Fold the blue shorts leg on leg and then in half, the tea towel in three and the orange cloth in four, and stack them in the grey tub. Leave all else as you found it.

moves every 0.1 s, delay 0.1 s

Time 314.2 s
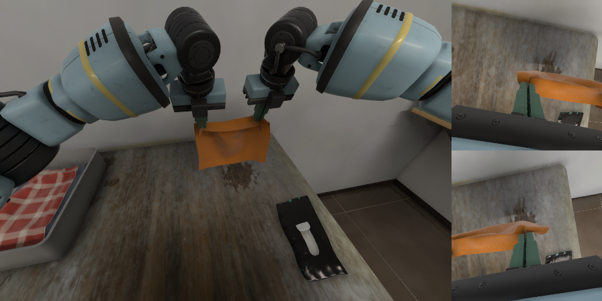C540 R520562358491593536597500525002e585524291 L481563350495593537599500513002e420538297 E500540

R475494483 L475495484e471491491
R476497481500500500500e494498500 L474498482e470491489
R475495481e488492501 L475495481e471490486
R475498480 L475498479
R475498479 L476498479
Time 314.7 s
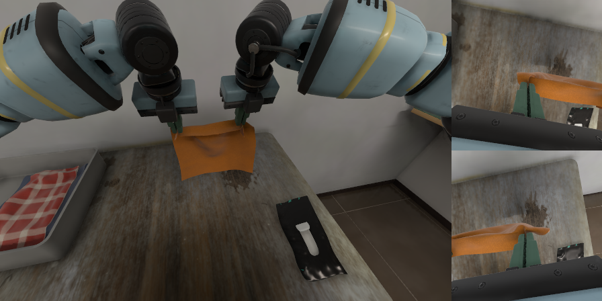C540 R506560348491593536597500525002e579521292 L467561340495593537599500513002e403532291 E500540

R476498479 L476497480e473495485
R477499479 L477499479e474490483
R478498479 L478499479e475493483
R482499483 L483499483
R488500488 L488499488
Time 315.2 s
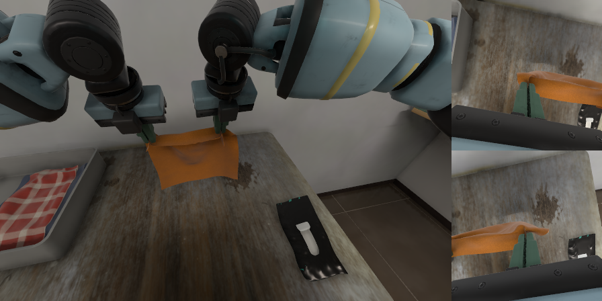C540 R493559337491593536597500525002e572518292 L455560329495593537599500513002e389530283 E500540

R495501494 L494501494
hold
hold
hold
hold
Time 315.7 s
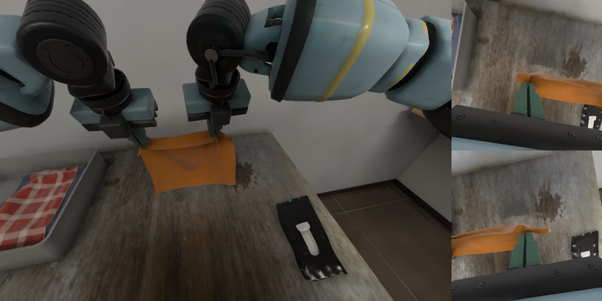C540 R491559335491593536597500525002e569517292 L452560327495593537599500513002e385530281 E500540

hold
hold
hold
hold
hold
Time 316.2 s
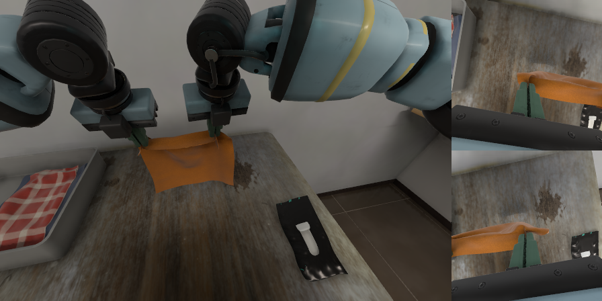C540 R491559335491593536597500525002e570517292 L452560327495593537599500513002e386530281 E500540

hold
hold
hold
hold
hold
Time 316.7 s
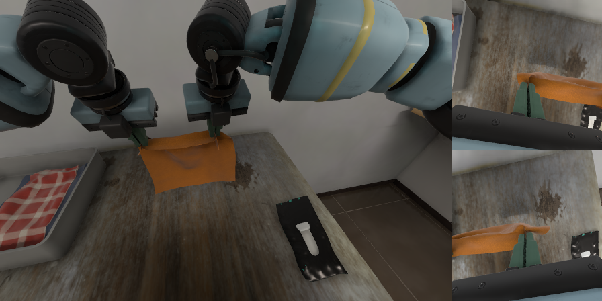C540 R491559335491593536597500525002e570517292 L452560327495593537599500513002e386530281 E500540

hold
hold
hold
hold
hold
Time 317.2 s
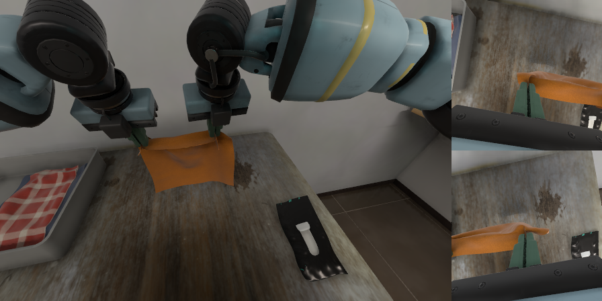C540 R491559335491593536597500525002e570517292 L452560327495593537599500513002e386530281 E500540

hold
hold
hold
hold
hold
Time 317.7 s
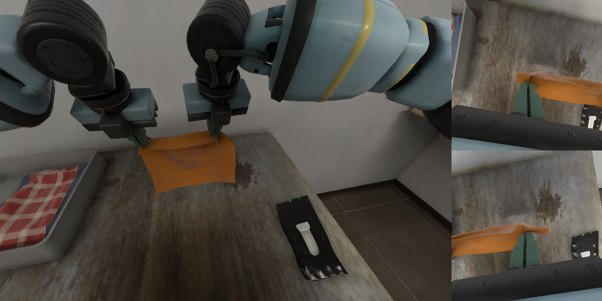C540 R491559335491593536597500525002e570517292 L452560327495593537599500513002e386530281 E500540

hold
hold
hold
hold
hold
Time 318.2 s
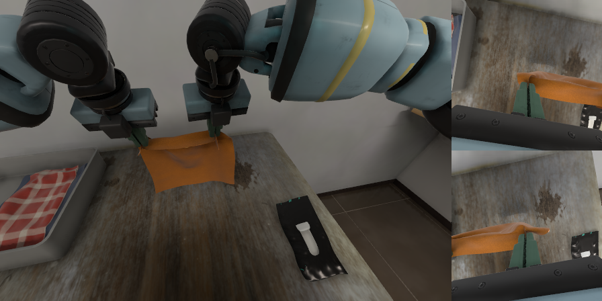C540 R491559335491593536597500525002e570517292 L452560327495593537599500513002e386530281 E500540

hold
hold
hold
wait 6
R500501500
R499505500 L500504500
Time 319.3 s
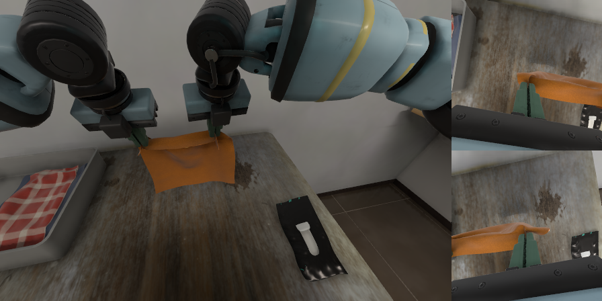C540 R491559335491593536597500525002e570517292 L452560327495593537599500513002e386530281 E500540

R499510500 L500510500
R500516500 L500516500
R500520500 L500520500
R500522500 L500521500
R500522500 L500522501
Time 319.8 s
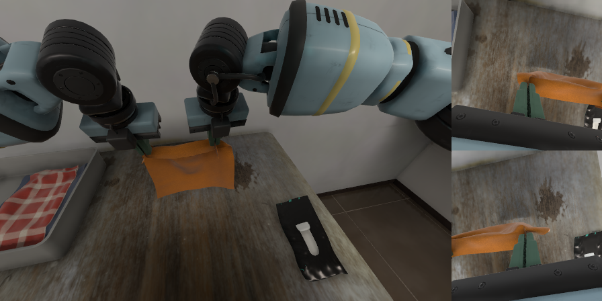C540 R491567335491593536597500525002e570521293 L452567327495593537599500514002e385533281 E500540

R501521501 L500521501
R500521502 L500521502
R499518507 L499518507
R497516512 L497516512
R497514516 L496513516e499504500
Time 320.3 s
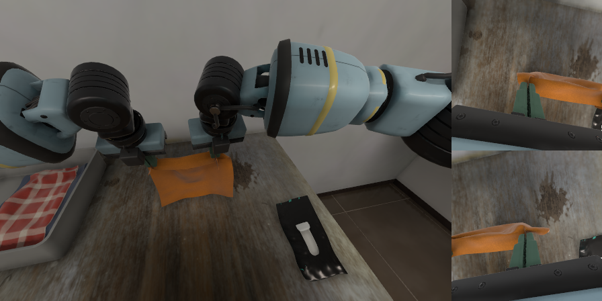C540 R491577336491593536597500525002e570526295 L452577328495593537599500513002e384539281 E500540

R496513517 L496513517e501503501
R496512517 L497512517
R496512517500500500500 L497513516
R497512517 L497512517500500499500
R497512517 L496512517499500499500
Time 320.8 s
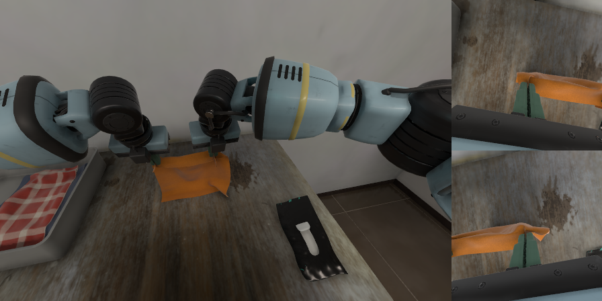C540 R489585346491593536597500525002e565531296 L450585338495593537599500514002e385542282 E500540

R496512516499500500500 L496513516499500500500
R496514516 L497513516
R497514516 L497514516
R497514516500500500500 L497514516499500500500
R497514516 L497514515
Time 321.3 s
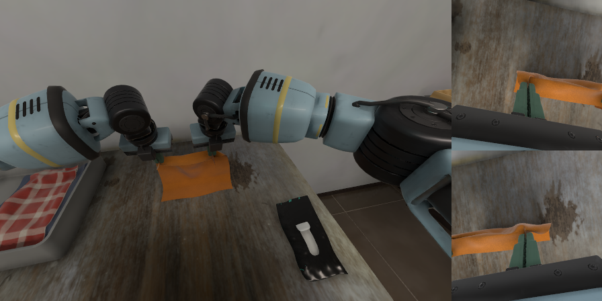C540 R487591354491593534597500525002e559537297 L449591346495593535599500514002e387546284 E500540

R496514515 L497514515
R497515514499500500500 L497515515
R497514514 L497515514500500500500
R498511511 L498512511e505503503
R499508508 L498508508e503500502
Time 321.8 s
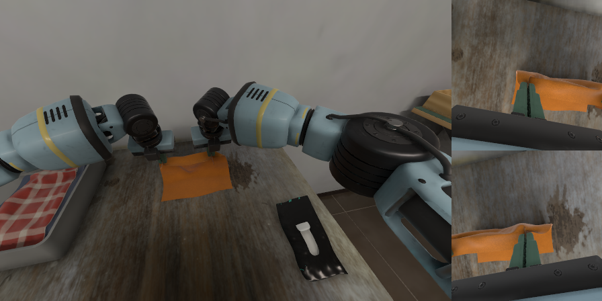C540 R485599363491594533597500525002e552543297 L447600355495594534599500514002e390550286 E500540

hold
hold
L500499500
hold
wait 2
R501504502 L501504501
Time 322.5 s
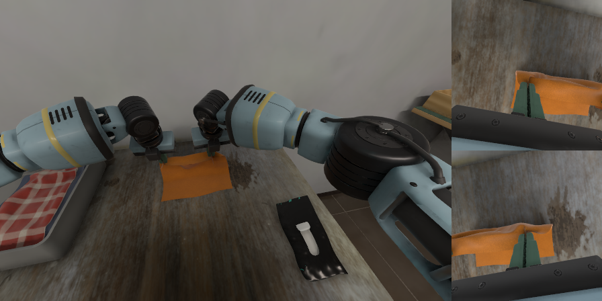C540 R485601364491594533597500525002e550544297 L447601356495594534599500514002e391550286 E500540

R501509503 L501508503
R502514503 L503513503
R503516502 L504516502
R504517499 L504518499
R505517497 L504517497
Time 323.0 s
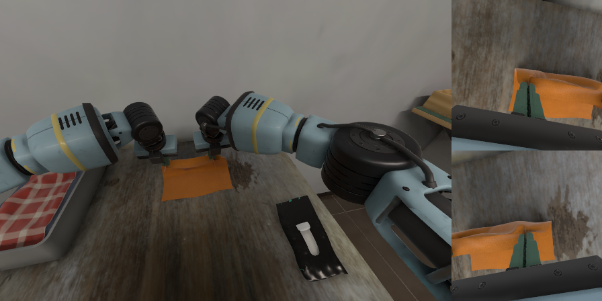C540 R486606365491594533597500525002e549547297 L448606357495594534599500514002e393552287 E500540

R505515494 L505516494
R504514491 L504515491
R504514489 L504513489
R506513489 L504513488
R506513489 L504513489499500500500
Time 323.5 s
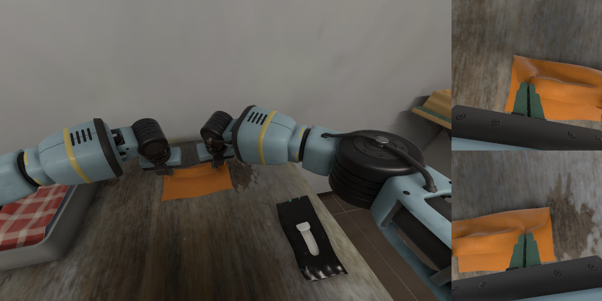C540 R488613362491594533597500525002e554550297 L450614354495594534599500514002e392557286 E500540

R505513489499500499500 L504513489e499503499
R504513488 L505513488
R505512488499500500500 L505513487499500500500
R505512487498500500500 L505513487498500499500
R504512487 L505511487498500499500
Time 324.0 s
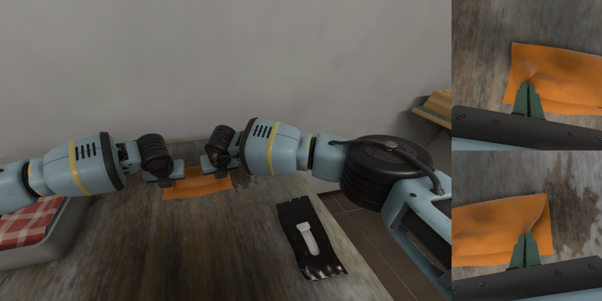C540 R491621355492594533597500525002e560553297 L452622347495594533599500514002e392560286 E500540

R503509489498500499500 L503508490
R503506492 L502506492499500500500
R502503496499500500500 L501503496
hold
hold
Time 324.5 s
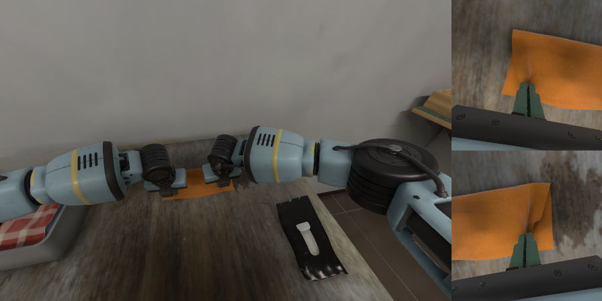C540 R493625350493595530597499525002e562554297 L454626342496595531599500514002e391562285 E500540

hold
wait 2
R500500498 L501500499
R500500497
R501500495 L501500498
R502500495 L501500497
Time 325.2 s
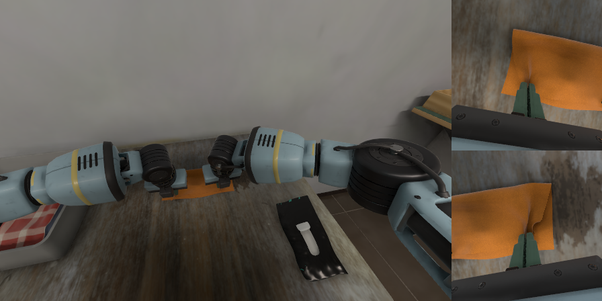C540 R493625349492595530597500525002e563554297 L454626342496595531599500514002e391562285 E500540

R502502495 L500502497
R501503497500500500515e501497500 L500503498500500500514
R500503499500500500505 L499503499500500500505
R501501500500500500504 L499502499500500500507
R502502500
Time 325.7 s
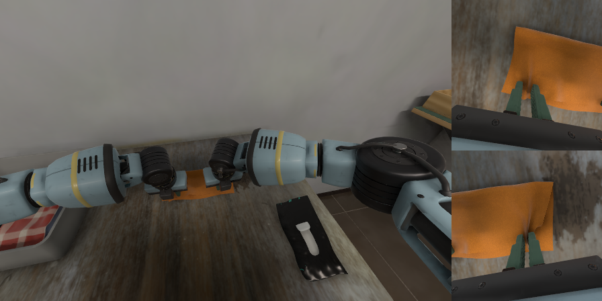C540 R494626348492595530597500525008e564553297 L454626341496595531599500514016e391563284 E500540

R502501500500500500506 L499501500499500500505
R502501500 L498501500
R503501501500500500506 L498501500500500500504
R503501501 L498501500
R502501501500500500505 L498501500500500500505
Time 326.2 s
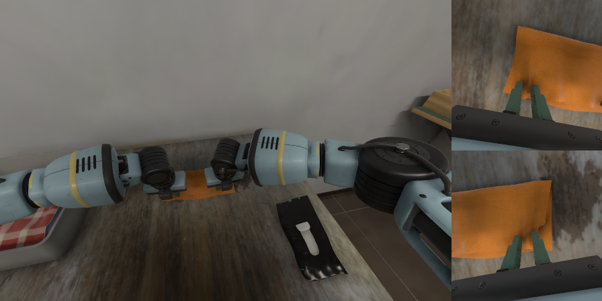C540 R495626348492595530597500525020e565553297 L454627341496595531599500514017e391563284 E500540

R502501501
R503501501500500500506 L499501500500500500504
L498501500
R503501501500500500505 L498501499500500501505
hold
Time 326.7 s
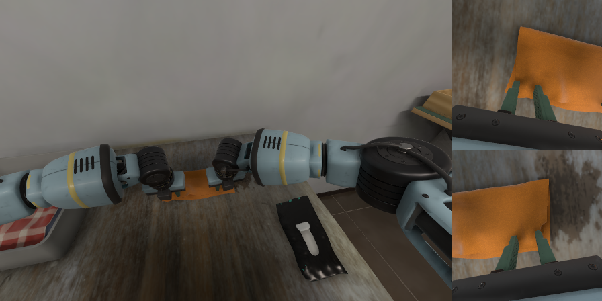C540 R496626348492595530597500526036e566553297 L453627340496595531599500514031e390563284 E500540

R502501501500500500503 L499501500500500500503
R501500500 L499499500
R501497500 L500497500
R501495500 L500495501
R500493501 L500493501
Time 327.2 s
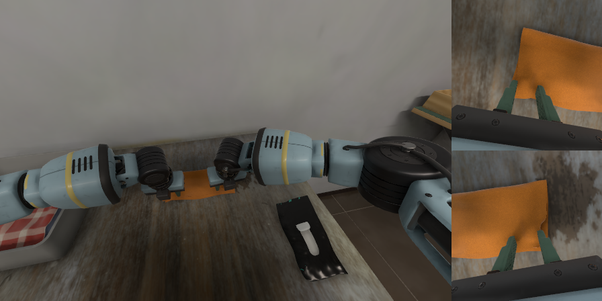C540 R497625348492595530597500526039e567553297 L452626340496595531599500514034e389562283 E500540

R499493500 L500493500
R499493500499500500504 L501493500500500500505
R500493500 L500493500
R500493500 L500493500500500500497
R500495500501500500497 L500495500
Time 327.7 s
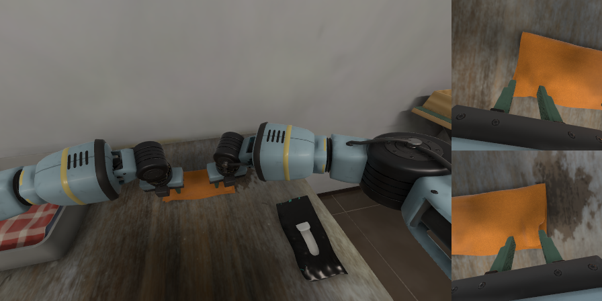C540 R496622348492595530597500526043e567551297 L452622340496595531599500514039e389561283 E500540

R500497500 L500497500
R500499500
hold
L500500500
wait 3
R504494497500500500504 L499497501498500500500e501495502
R509486493501500500503 L498494502497499500500e501493502
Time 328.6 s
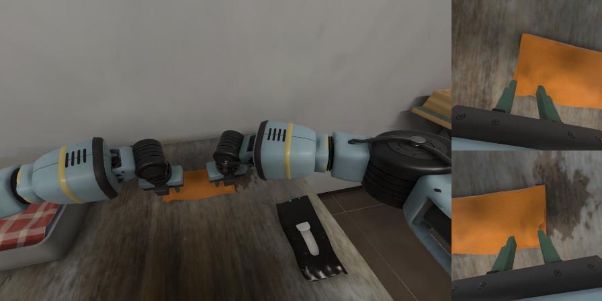C540 R496621348492595530597500526040e567550297 L452621340496595531599500514036e389560284 E500540

R515479490502499500500 L497491504497499499500e501493502
R517475487502499501500 L496489504496499499505
R519474486502499501500 L494489504495499499500
R519472486502499501503 L495488505495499499500
R519472486502499500500 L495488505495498499497
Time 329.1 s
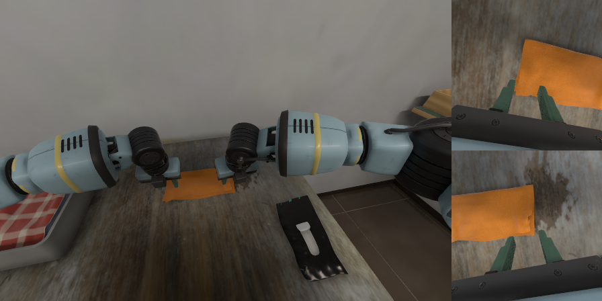C540 R504609342491594534596500527043e579543295 L450616342496597524599500515041e389556284 E500540

R518473486502499500500 L496488504495498499500
R518473486502499501500 L495488504495499500500
R519474486503499501503 L495488504495499500500
R519473486 L495488504495499499500
R518474487502500500500 L495489504495499499500
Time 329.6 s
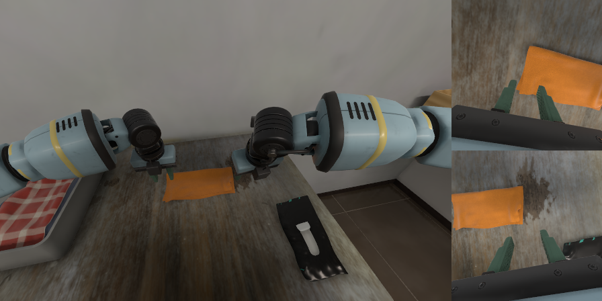C540 R514595335489592538596500529049e593535290 L448609344497599515598500518038e391553286 E500540

R514479489502500501500 L496491504496499499505
R510486492 L497494503497499500500
R505493496 L499497502499499500496
R501499499500499500504e501494498 L500499500
Re500496499
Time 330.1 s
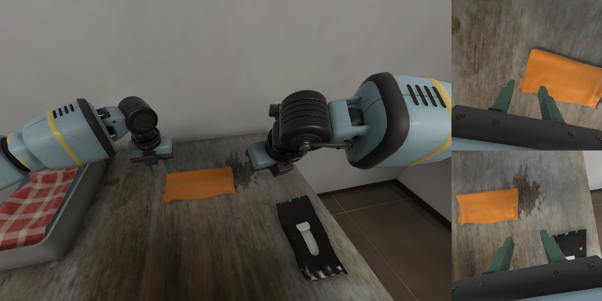C540 R521585330488591541596500529049e601530285 L446605346498600509598500520039e392552287 E500540

hold
R500500500500500500497
hold
hold
L501504501499500501500
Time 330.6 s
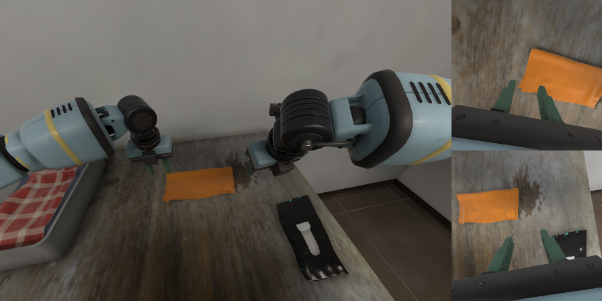C540 R521584329487590541596500530050e601529285 L446605346498600509598500520039e392551287 E500540

L502508503499500502496
L503512504499500503500
L503514505499500503500e510500505
L503516505499500503500e511502505
L502515505499500503497
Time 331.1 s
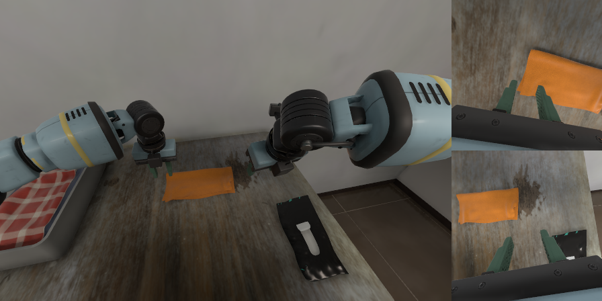C540 R521584329487590541596500530050e601529285 L447609347495600507598503520035e396552289 E500540

L502517503499500503500
L502517503499500502500
L502518502
L500517501
L500517500
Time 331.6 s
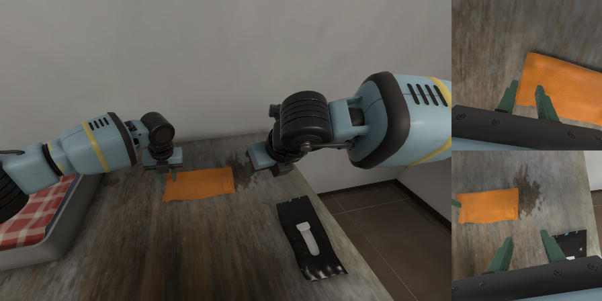C540 R521585330487590541596500530050e601529285 L448619349490599505598508520032e401557291 E500540

L500516500
L500513500
L500509500
L500505500
hold
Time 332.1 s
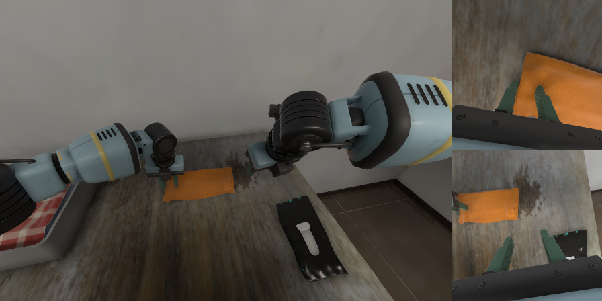C540 R521585330487590541596500530050e601529285 L448626349490599505598508520032e402561290 E500540

hold
L501501500
L502501500500500501505
L503501501
L504502501
L504502501
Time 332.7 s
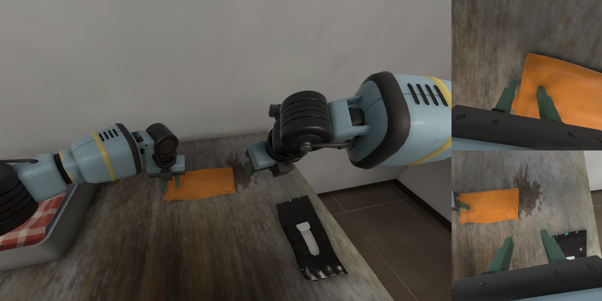C540 R521585330487590541596500530050e601529285 L449627350490599505598509520037e402561291 E500540

L504502501
L504502501500500498500
L503503500500500497503
L501503500501500496503
L501503500501500496496
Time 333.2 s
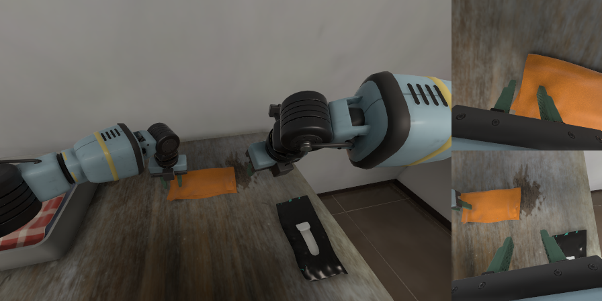C540 R521585330487590541596500530050e601529285 L451627350492600506598506520040e403561291 E500540

L500503500501500496500
L499503500501500496500
L499503499500500496500
hold
L499503500500500499500
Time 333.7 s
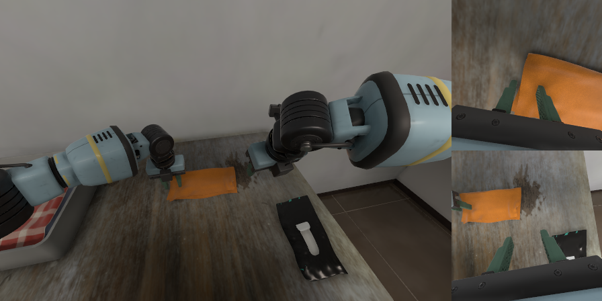C540 R521585330487590541596500530050e601529285 L451627350500600507598498519036e400563289 E500540

hold
hold
hold
L499503500500500501503
L500503500500500500493
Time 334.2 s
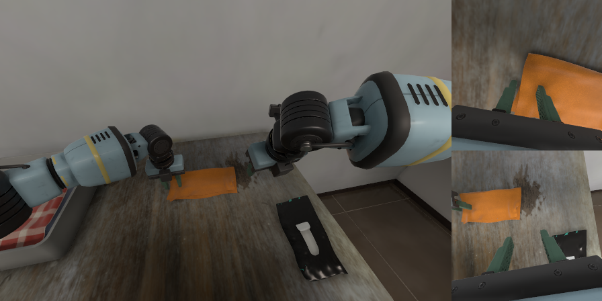C540 R521585330487590541596500530050e601529285 L451627350502600508598497519036e399563289 E500540

L501503500e501497501
L501503500500499500493
L502503500
L502503500500500500495
L502503500
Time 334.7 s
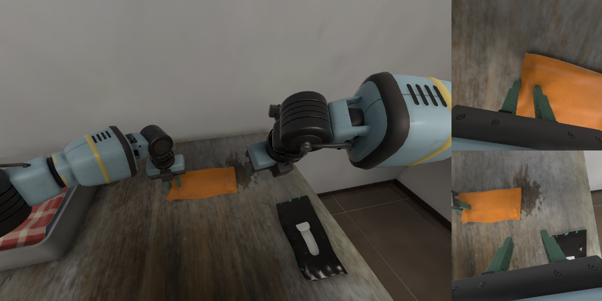C540 R521585330487590541596500530050e601529285 L452628350502600508598496520025e399562289 E500540

L502503500500500500496
L502503500
L502503500499500500495
L502503500
L502503500500500500497
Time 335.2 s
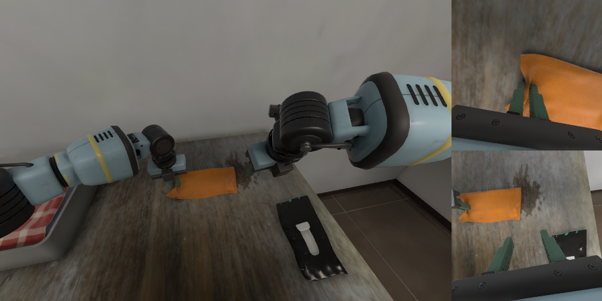C540 R521585330487590541596500530050e601529285 L453627351503600508598496520011e400562290 E500540

L503503501
hold
L502503500
L503503500500500499500
hold
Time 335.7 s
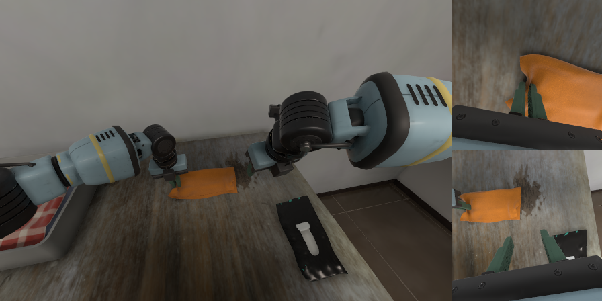C540 R521585330487590541596500530050e601529285 L454627351503600508598496519007e401562290 E500540

hold
hold
L502496500
L503489500500500501500
L504480501500500502495
L504474501
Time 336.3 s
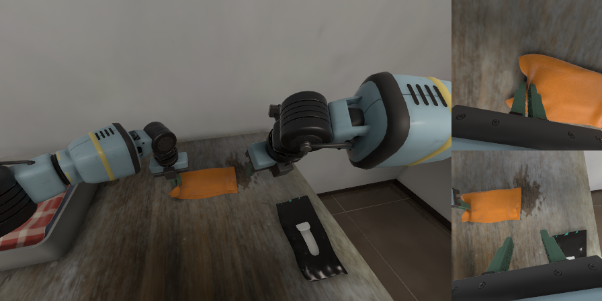C540 R521585330487590541596500530050e601529285 L455624351503600508598496519006e401562290 E500540

L505472501499500502500
L504473501
L504472501
L505472501500500501500e503483503
L506472501
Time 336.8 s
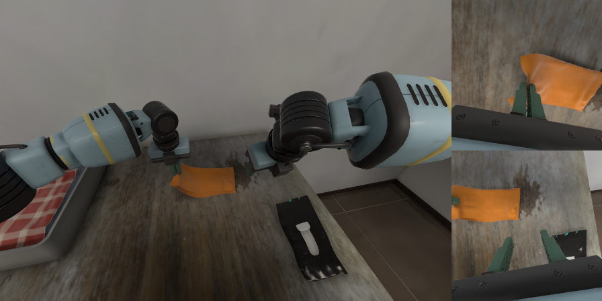C540 R521585330487590541596500530050e601529285 L458609351501600507598498519004e403555292 E500540

L507472501
L507472501499499501500
L506472501
L505472501500500501500
L504472501
